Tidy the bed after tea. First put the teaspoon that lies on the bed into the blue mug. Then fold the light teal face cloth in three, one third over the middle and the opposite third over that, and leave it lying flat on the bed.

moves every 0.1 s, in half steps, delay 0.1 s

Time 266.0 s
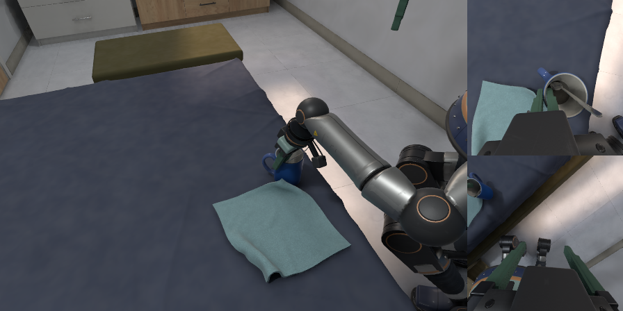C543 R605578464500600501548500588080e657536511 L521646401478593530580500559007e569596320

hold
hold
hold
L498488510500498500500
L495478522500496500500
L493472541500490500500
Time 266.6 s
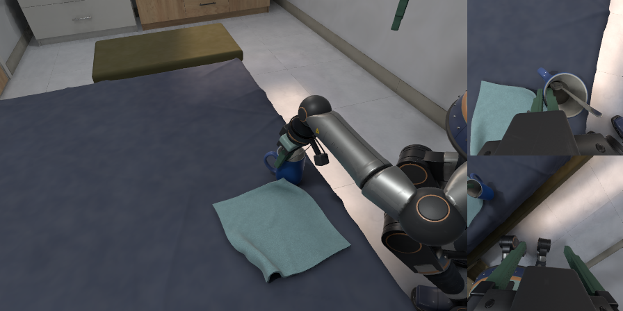C543 R605578464500600501548500588080e657535511 L523645401478593530580500559007e569596321

L490472557500482500500
L483480570502472500500
L482490576502468500500
L482496576500466500500
L480496575500466500500
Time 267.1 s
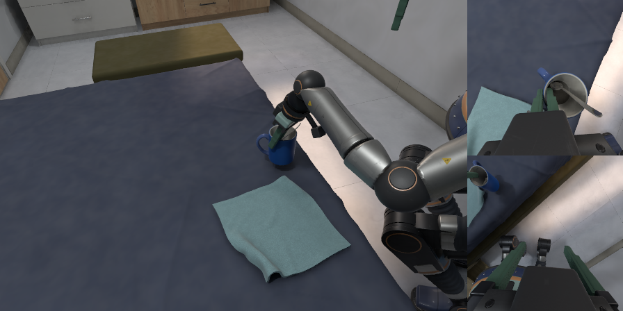C543 R605578464500600501548499588080e657535511 L519640416473593526569500572007e564597339

L479498577502466500500e500484596
L482500576502466500500e506478595
L484504566502470502500
L487514550502478502500
L492522529502488500500
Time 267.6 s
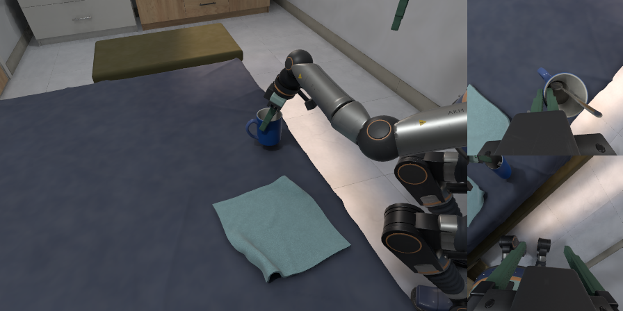C543 R605578464500600501548499588080e657535511 L514641438466593515541500591007e565592365

L497524512
L500520500
L500516500
hold
hold
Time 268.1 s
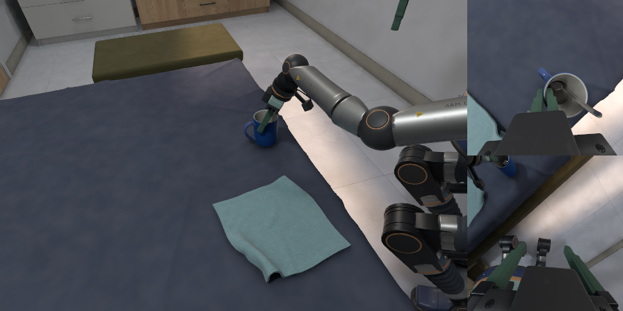C543 R605578464500600501548500588080e657535511 L512647441465593513536500593007e568593371

hold
L500502500500500500521
hold
hold
hold
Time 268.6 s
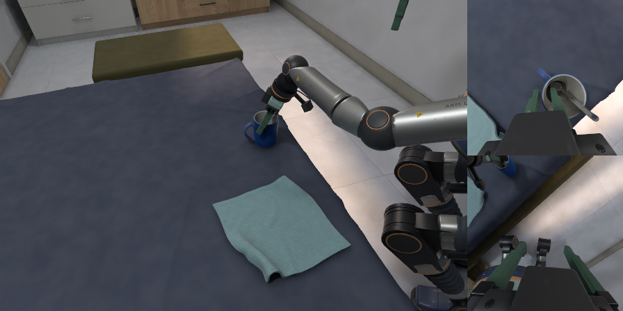C543 R605578464499600501548500588080e657535511 L512647442465593514536500593022e568593371

hold
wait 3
L507488497
L511472494
L516456491
L518448481
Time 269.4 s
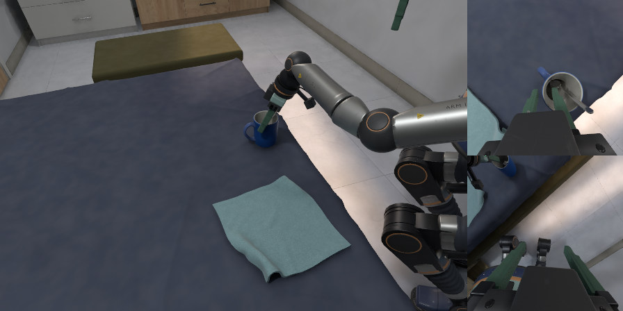C543 R605578464499600501548500588080e657535511 L514643441465593514536500593028e567593369

L514460452498508500500
L507484420498516498500
L499504402498520498500
L495512397498522498500e494508386
L494516394498522498500
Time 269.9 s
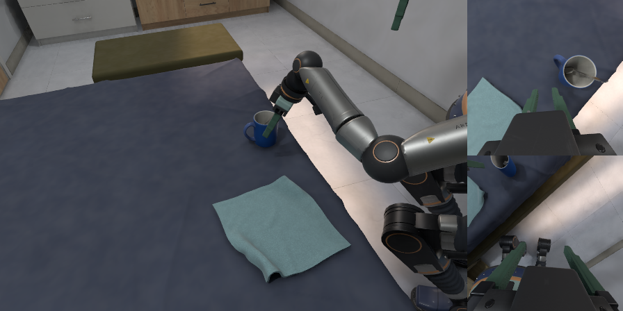C543 R605578464499600501548500588080e657535511 L517637423467593517546500589028e564595351

L494516392498522498500
L496514395500522498500
L494514394500522498500
L494514396498522498500
L495514397498522498500
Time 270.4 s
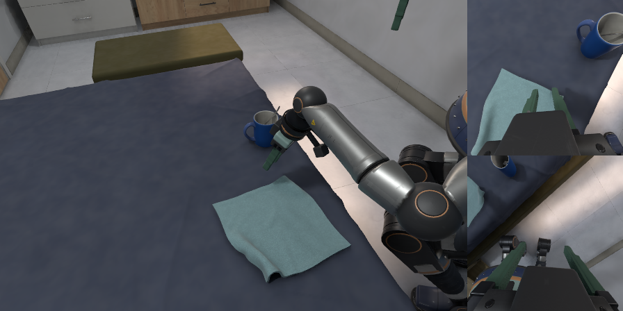C543 R605578464499600501548500588080e657535511 L515640394472593523564500577028e567594322

L496516395498522498500
L494516392498522500500
L495514397500522500500
L495514397500522498500
L496514393498522498500
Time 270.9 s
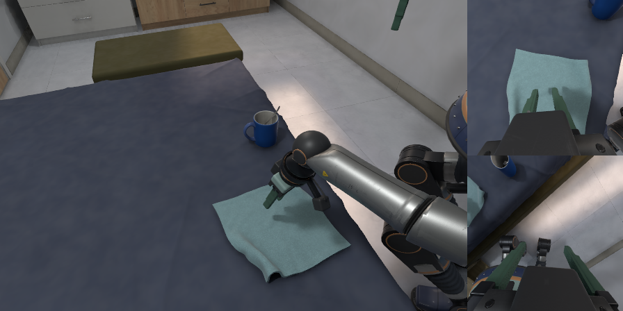C543 R605578464499600501548500588080e657536511 L515644365478593528579500562028e577586299

L496514393498522498500
L496514393498522500500
L495514399500522500500
L496510415500518500500
L498506440498514500500
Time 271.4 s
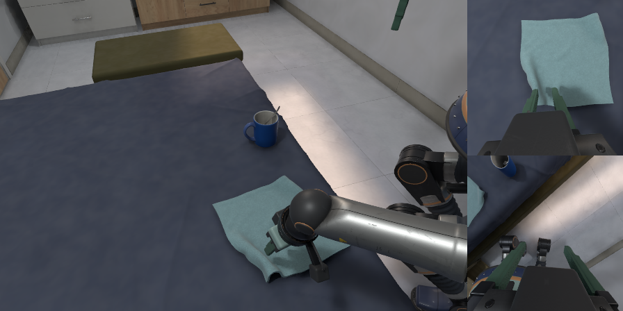C543 R605578464499600501548500588080e657536511 L514648337484594531589500545028e584575288

L500504469
hold
hold
hold
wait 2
L496510501500500498519
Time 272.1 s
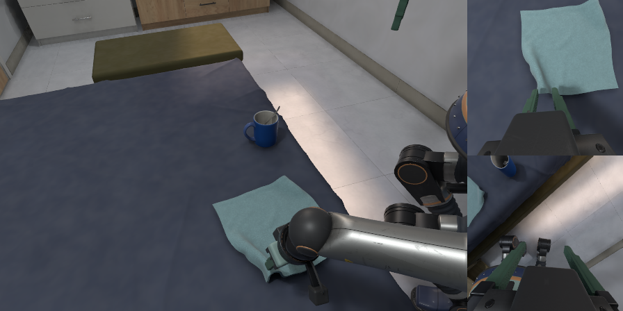C543 R605578464499600501548500588080e657535511 L514648331486594531591501541028e586573287

L491520502
L489528504
L491534504
L495536503
L498534502
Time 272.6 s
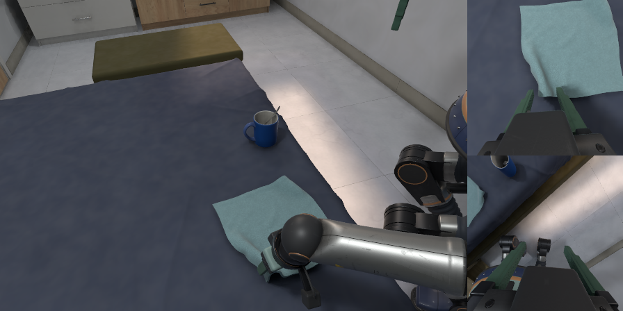C543 R605578464499600501548500588080e657535511 L512653332487594531591499541047e584578290

L500526500
L500520500
hold
hold
L500510500500500500500
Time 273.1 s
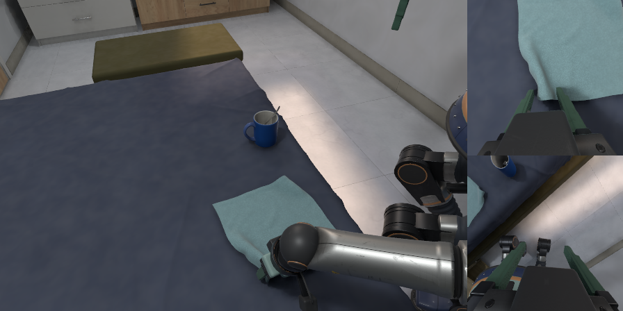C543 R606578464499600501548500588080e657535511 L511659332486594531591500541046e583581291

hold
hold
L502508500500500500460
L502508500500500500460
L500510500500500500460
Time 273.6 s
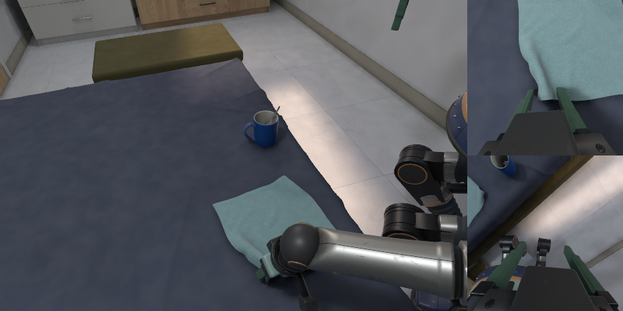C543 R606578464499600501548500588080e657536511 L511659332486594531591500541042e584581291

L500510502500500500490
L500510502500500500490
L503510503500500498490
L502510502500500498491
L502510502500500500494
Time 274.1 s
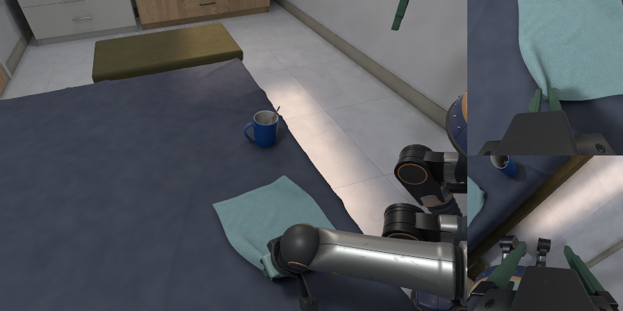C543 R606578464499600501548500588080e657536511 L511659332486594531591500541013e584581291

L503508503500502500495
hold
L503510503500500498500
hold
hold
L502504502492504498500
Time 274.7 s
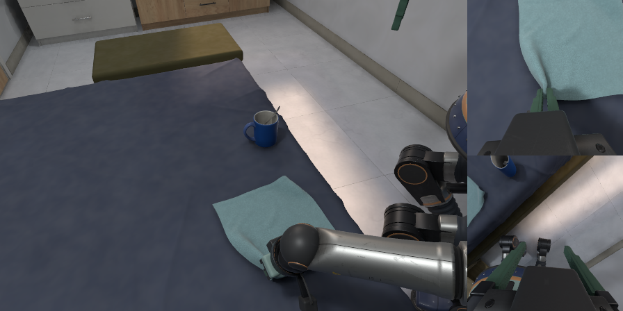C543 R606578464499600501548500588080e657535511 L511659332485594531591501541007e584581291

L503496505484506497500
L502486509477510495500
L498476510468514495500e474500525
L497474512464514494500
L497474512464514496500
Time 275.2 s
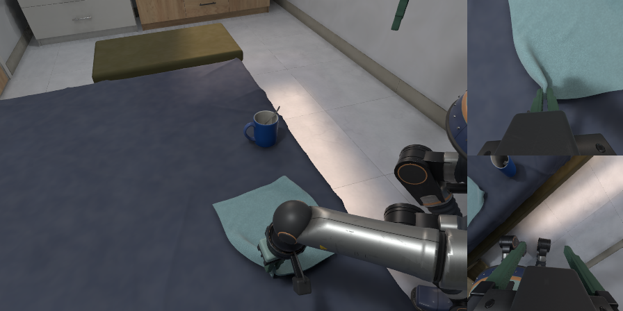C543 R605578464500600501548500588080e657536511 L511657333490598519594503535007e580582294

L499478514466514497500
L499480516464514494500
L498480520464514494500
L497482524464514496500
L499486524466514497500
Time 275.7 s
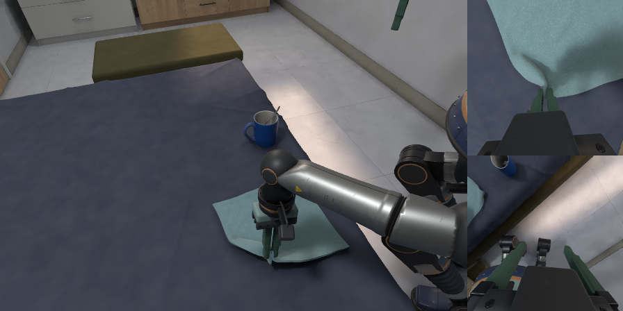C543 R605578464500600501548500588080e657535511 L511651338496599484598507519007e571585306

L499488524466514495500
L498490526464516494500
L500492529464516494500
L500492529464514496500
L499494533466514497500
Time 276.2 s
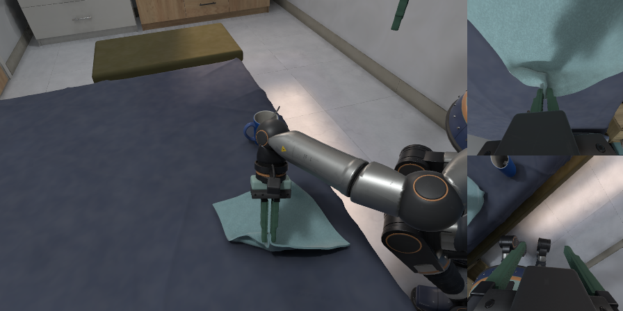C543 R605578464499600501548499588080e657535511 L511648344496590456600506504007e564588323

L498496540468514495500
L498498547470512496500
L497502551478508497500
L495508552488506499500
L495510544494504501500
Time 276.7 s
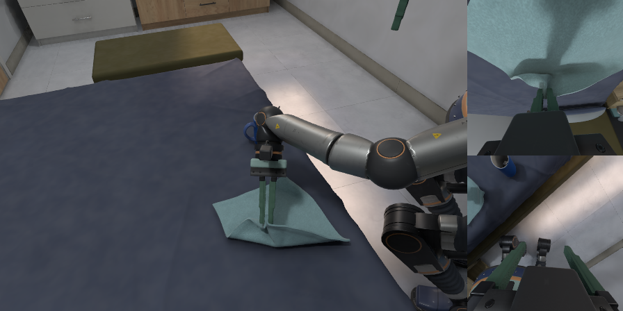C543 R605578464499600501548499588080e657535511 L510647354494573432600501491007e561589345

L495510532
L496504518
L499502506502500500500
hold
hold
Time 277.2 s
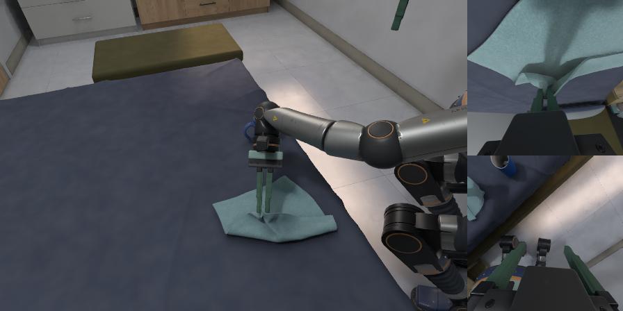C543 R605578464499600501548500588080e657535511 L509649363492571430599500489007e562590355

hold
hold
L494500499
L486502499
L477502501
L471506500
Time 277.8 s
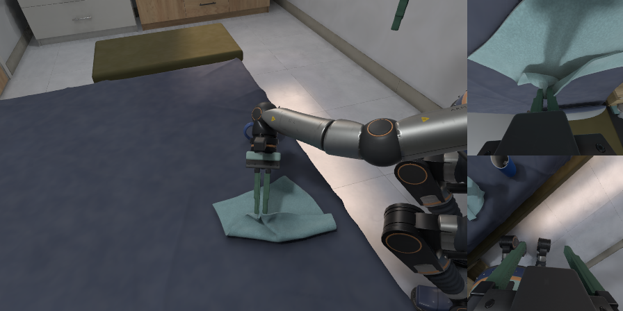C543 R605578464499600501548500588080e657536511 L507650363493571430599500489007e562589356

L470508496
L471510494
L477508493
L485504493e521486564
L491502494e517490547
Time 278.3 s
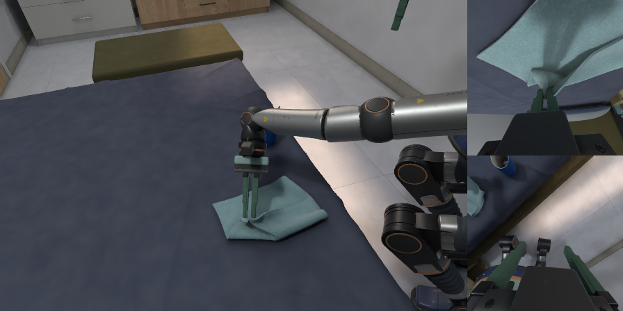C543 R605578464500600501548500588080e657536511 L501652361493571430599500490007e564587370

hold
hold
L500498500500500502500
hold
hold
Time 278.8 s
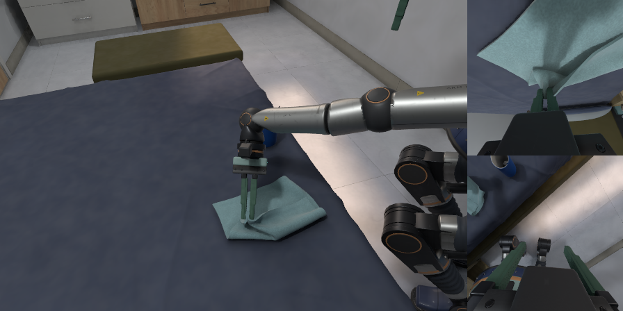C543 R605578464500600501548500588080e657536511 L500652361493571430599500489007e566585376

hold
hold
L502498498e479510453
L506492491e469512407
L515486477e467510397
L520482472e477502405
